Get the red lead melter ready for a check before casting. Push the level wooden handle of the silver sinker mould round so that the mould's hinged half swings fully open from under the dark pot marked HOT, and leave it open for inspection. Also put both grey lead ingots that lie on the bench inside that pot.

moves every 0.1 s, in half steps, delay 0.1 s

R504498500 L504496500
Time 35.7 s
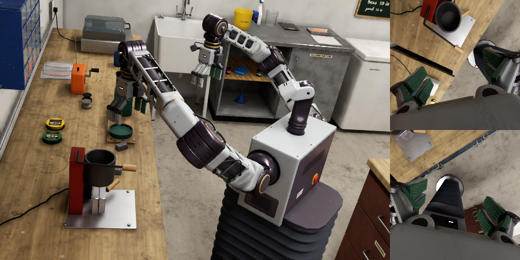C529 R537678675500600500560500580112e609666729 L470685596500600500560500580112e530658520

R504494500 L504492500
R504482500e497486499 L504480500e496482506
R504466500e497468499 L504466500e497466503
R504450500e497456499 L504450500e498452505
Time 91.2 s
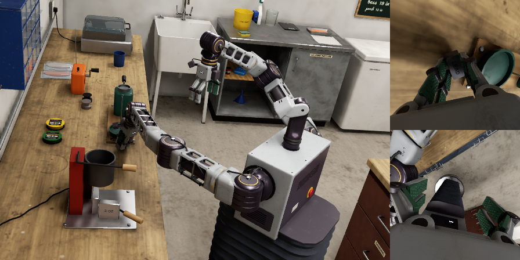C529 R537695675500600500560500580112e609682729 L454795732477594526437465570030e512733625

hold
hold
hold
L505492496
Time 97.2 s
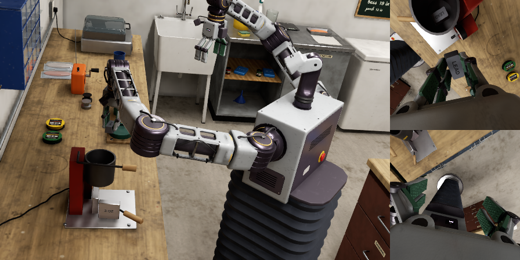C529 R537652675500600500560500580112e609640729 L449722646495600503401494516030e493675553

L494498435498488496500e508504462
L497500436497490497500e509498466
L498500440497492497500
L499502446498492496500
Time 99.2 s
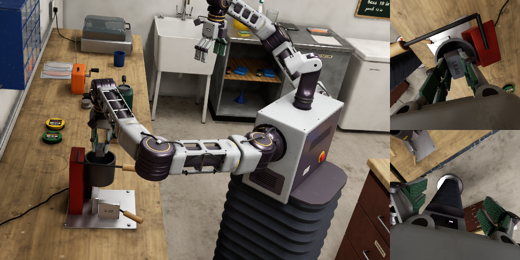C529 R537652675500600500560500580112e609640729 L446729616500600500400500503030e500680531

hold
hold
hold
L504496498
L504500498
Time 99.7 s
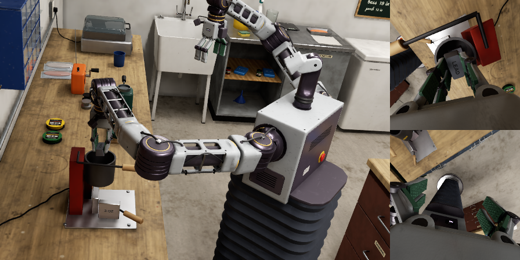C529 R537652675500600500560500580112e609640729 L446729617500600500400500503030e499680531

L503506501
L505510502
L508516503
L507518501
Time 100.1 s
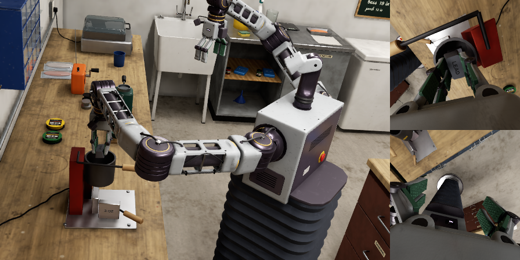C529 R537652675500600500560500580112e609640729 L446732617500600500400500503030e499681531

L504522500
L504524498
L504524498
L504526500e498502505
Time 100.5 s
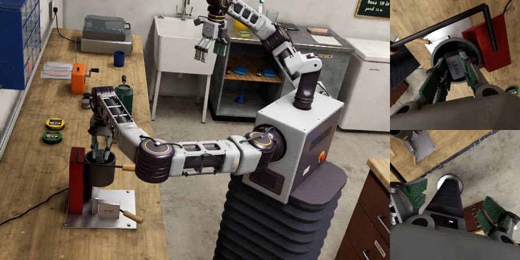C529 R537652675500600500560500580112e609640729 L446737617500600500400500503030e499682531

L502526499e494502511
L500524500e494506511
L502520499e495508509
L504522500e497504508
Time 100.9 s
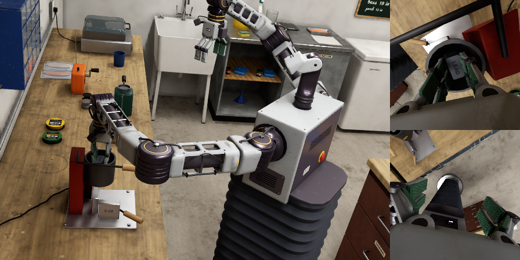C529 R537652675500600500560500580112e609640729 L445745617500600500400500503030e499683531

L504518500e494504511
L505512502
L505504502
L505502502
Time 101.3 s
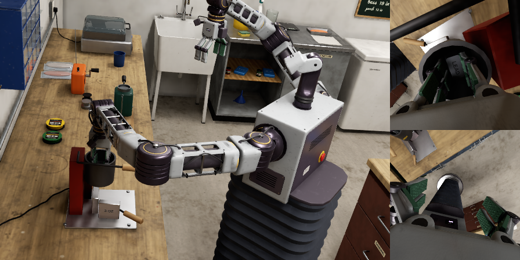C529 R537652675500600500560500580112e609640729 L445750617500600500400500503030e499685531

hold
L503494501
hold
hold
L504496500500500500514
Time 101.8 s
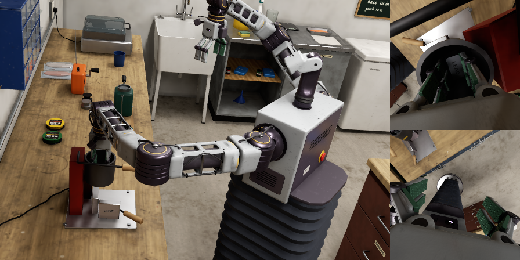C529 R537652675500600500560500580112e609640729 L446751617500600500400500503030e499685531

L504496500500500500507
hold
hold
hold
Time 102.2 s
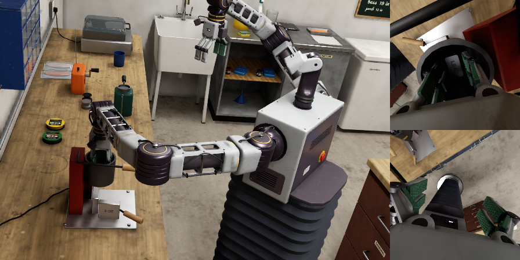C529 R537652675500600500560500580112e609640729 L446751617500600500400500503037e499685531

hold
hold
L504494500
L504488500
L504482500
